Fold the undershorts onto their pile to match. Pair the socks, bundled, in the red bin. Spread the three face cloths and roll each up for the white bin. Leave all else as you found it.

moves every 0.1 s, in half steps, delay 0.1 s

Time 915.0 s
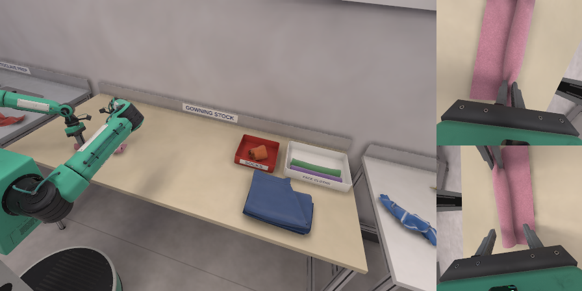C538 R369708514476592470501531595061e424626451 L328718509525592471499470405009e231637494

R502496507547502500500 L501496503464500499500
R500496504547500500500 L499498504463500501500
R501498498536500501500 L500498504461502501500e541540515
R500500487523500500503e522488480 L500500504458502499500
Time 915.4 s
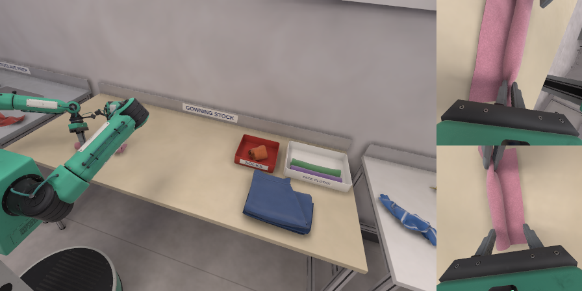C538 R370708515476597503501497600061e432616443 L328717510525582448500446416009e236645497

R498502478517500500500 L500502506455500500500
R498504471515500501500 L500506506459500502500
R499500478 L499504504474500501500
R500498489504500500500
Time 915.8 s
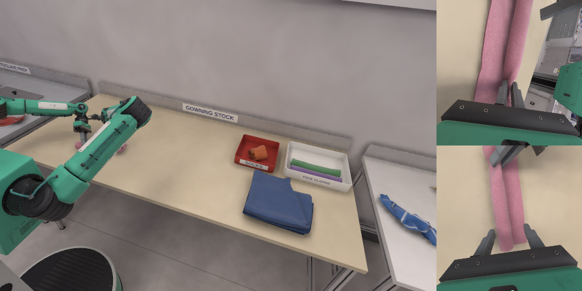C538 R369709512475595518501482598064e436612438 L328718512524562425499423436009e244654499

hold
hold
R500500500 L501498498
hold
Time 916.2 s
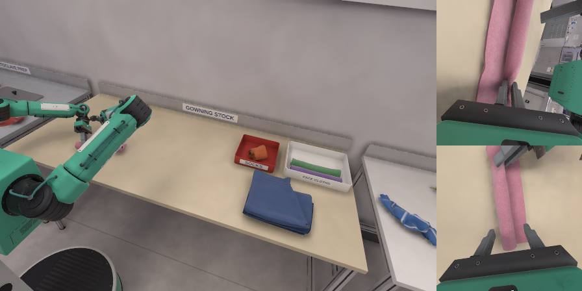C538 R369709511476595519501480598064e436611437 L328718512524559423499420439009e245656499

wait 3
R501498498
R502498501
hold
hold
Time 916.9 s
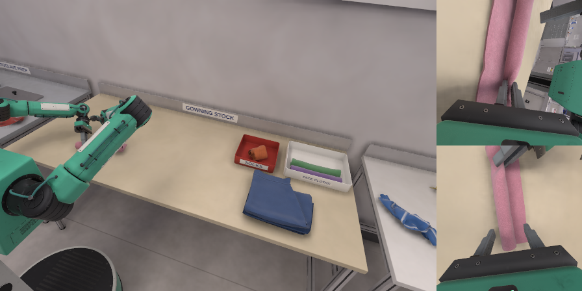C538 R369709511476595519501480598064e436611438 L328718512524559423500421439009e245656499

hold
R500510496515504499494e508504496
R500522494530508498492e511502493
R498528493528506500500e514512497
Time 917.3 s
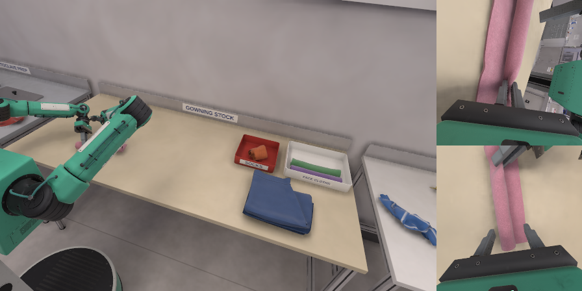C538 R370710511476594523502477597057e436611437 L328718512524559423500420439009e245656499

R500526496517502500500e513528505
R500526500511500500500e512532509
R501522503509500499488e510528508
R499514502513500500500e514528503
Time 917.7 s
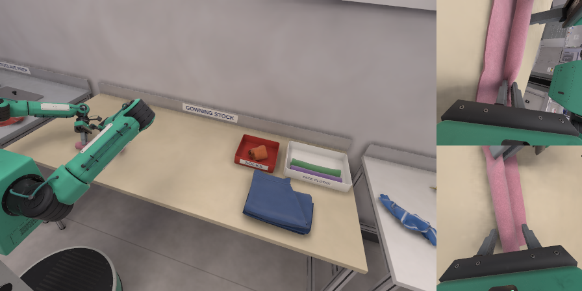C538 R369716511477590538504462592056e439614437 L328718512524559423500421439009e245656499

R500506500517500500493e522534498
R500502500e522536499
R500500500504500500492e515528501
R500500500e510524502
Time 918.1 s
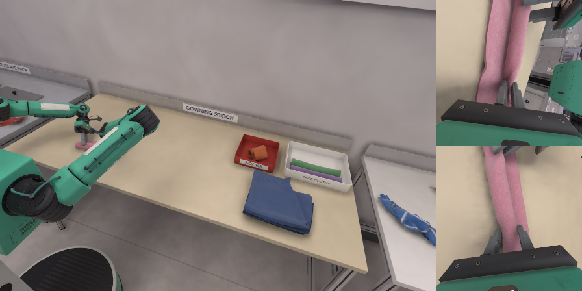C538 R369718511478586546504454589037e443620437 L328718512524559423500421439009e245656499

R499500502500500500492e508522503
hold
R500500500500500500490
R500498500502500501490
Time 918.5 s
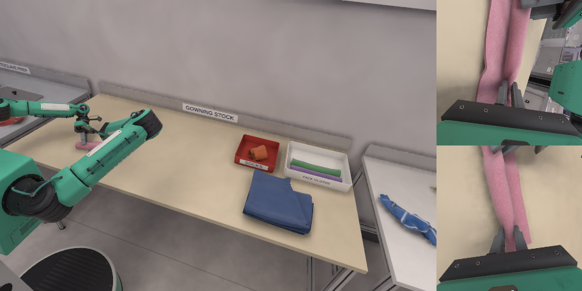C538 R369718512478586546504454589021e445624437 L328718512524559423500421439009e245656499

R500498500500500500493
hold
R500498500
hold
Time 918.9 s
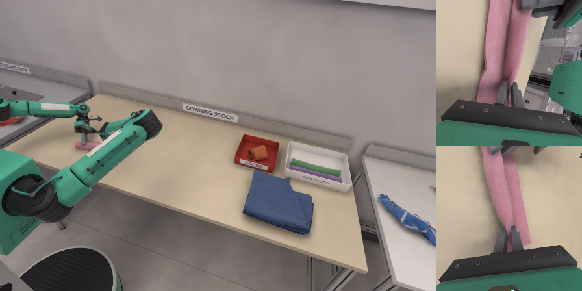C538 R369718512478586546504454589010e445624437 L328718512524559423500421439009e245656499

hold
R501500498500500500504
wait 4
L499492491500502500511
L499484485500504500527
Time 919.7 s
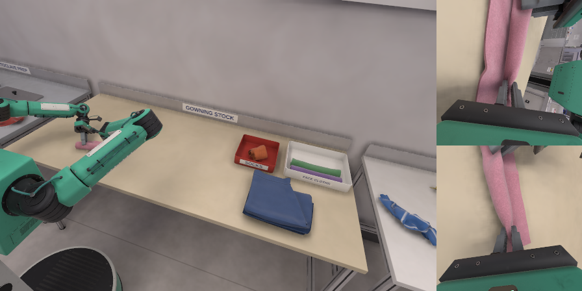C538 R370718512478586546504454589011e445624437 L328718512524559423499421439011e245656499

L499480485
L500482489500504500516
L500484494
L501488498502504501503
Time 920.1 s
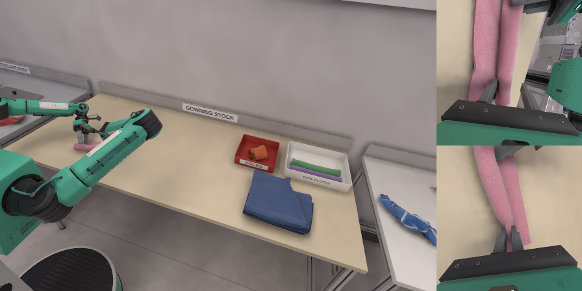C538 R370718512478586546504454589011e445624437 L328715510522559422498421439052e244654499

L499492508508502501500
L500494517515500499500
L499496519518500498500
R499500497498502499500 L501496520518500498503e504478500
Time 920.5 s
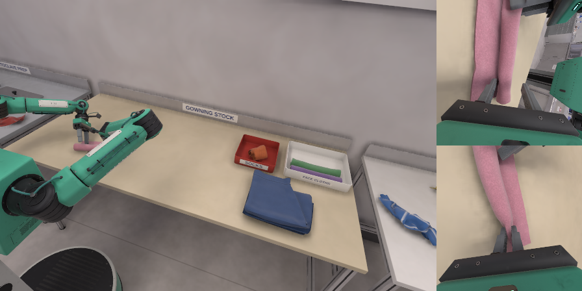C538 R370718512478586546504454589011e445624437 L328713512521564426497425434055e244652499

R501500498483502500500e502522507 L501494515520500499500e500476500
R501500496465500502500e499536515 L501490509522500499500
R500500496454500502500 L500490504522500499500
R497496497452500502500 L500488504522500499500
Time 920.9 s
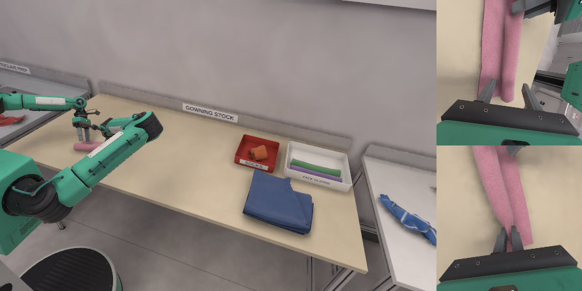C538 R370718512477592531505469595011e445627438 L329712515522574436496436424058e243647499

R497496497452498503500 L499486502522500499500
R499494497454500504500 L499486502522500498500
R501494498454500502500 L501488503524500498500
R501494498454500502500 L500490504524500498500
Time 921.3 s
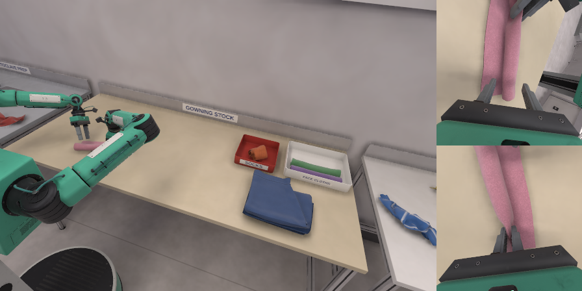C538 R370717512475597499506503600011e440633443 L329710517523583449495449414058e239641497

R499496497456500503500 L500494506532500499500
R499498497461500502500 L500498506541498498500
R500498496463500501500 L500496506548498498500
R500498496464500499500 L500496506548500498500e482458485
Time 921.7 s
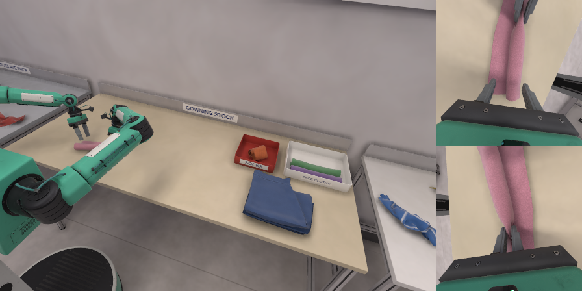C538 R369717512473591469505533594011e432640451 L329709518524593472495473404058e234635495

R501498496463500501500 L502496507548500498500
R501498496463500501500 L502498507546500498503
R501500496461500502500 L501500498535500498500
R500502496459498502500 L499500487522500498500
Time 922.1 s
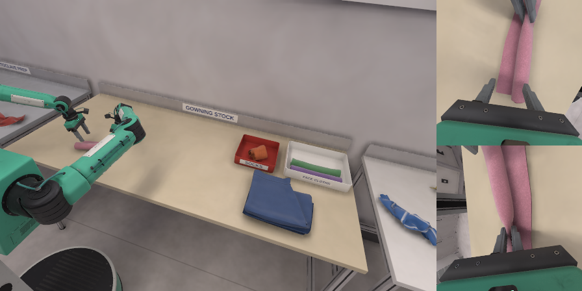C538 R370716512472580446505557582011e421648457 L329709520525597505495506400061e230626492

R500504496465498502500 L499500480515500499500
R500504494472500500500e413528523 L499500478511500500500e503488497
R501502492478500501500e409498520 L502502477509500499500e505486498
R501496498e426490515 L501502481506500500500e504492500
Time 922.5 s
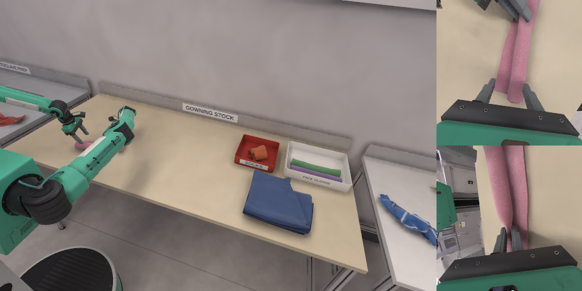C538 R369717512471564429504575566010e406656462 L329709516526595515495517402061e229623490

R501496498e460498509
hold
R502500494498500499500
hold
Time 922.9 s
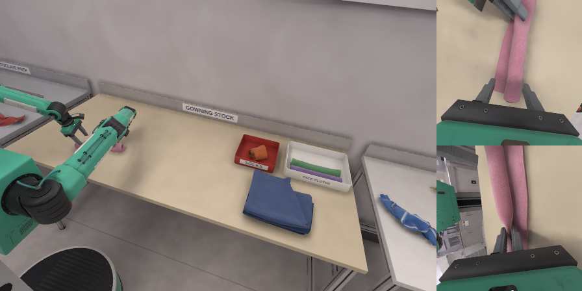C538 R369717512471563427503576564010e397653464 L328710515526595517495519402061e230621490

hold
L499508491520498499497
L500520483535498498496
L504524484530500498500
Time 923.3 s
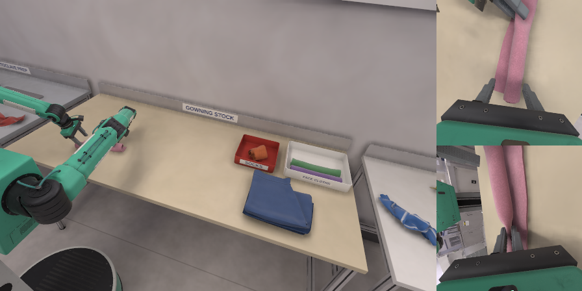C538 R369717512472562427504577564010e397653464 L328711514526593525496527404061e230621490

L502526494517500500500
L499528502511500500500
L501522503511500500500e500532511
L502512501515500499488
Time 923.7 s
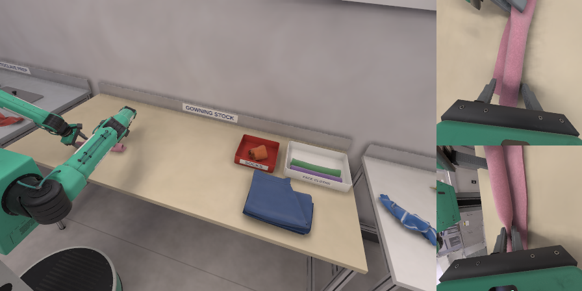C538 R369717512472562427504577564010e397653464 L328717513527589537496540408057e232622491

L502504501518500498480
L502500501
L500502500504500500492
L499502502
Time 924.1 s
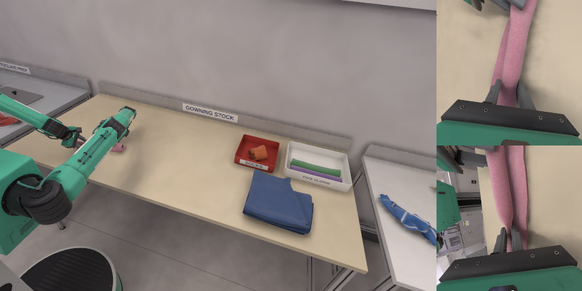C538 R369717512472562427504577564010e397653464 L328719514527585545496548412029e232627492

L501500503500500500492
L501498503
L502498501500500500490
L502498501
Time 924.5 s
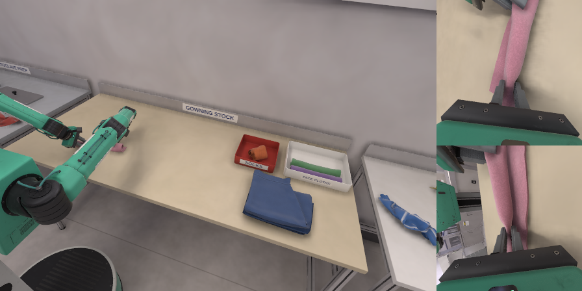C538 R369717512472562427504577564010e397653464 L328719515527585545496548412014e232627492

L502498501500500500493
hold
hold
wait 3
R500490487500500500510
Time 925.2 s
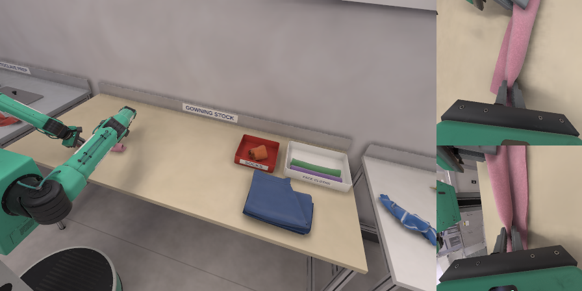C538 R369717512472562427504577564010e397653464 L328719515528585545496548412011e232627492

R501482481500500500525
R501478481e523484496
R500482487500500500516e518500496
R501484492 L501498498
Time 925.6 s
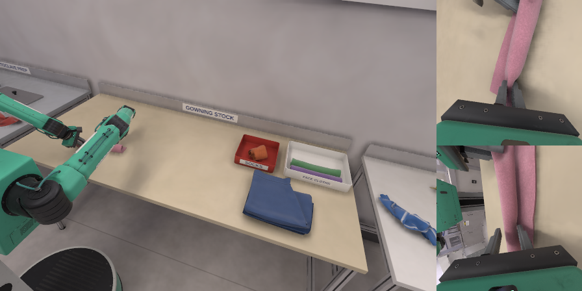C538 R369714509472562427504577564046e401649463 L328719515527585545496548412011e232627492

R501488496500500500503
R500490504506500500500e503506499
R501494515515500501503e506502496
R503494520519500501500
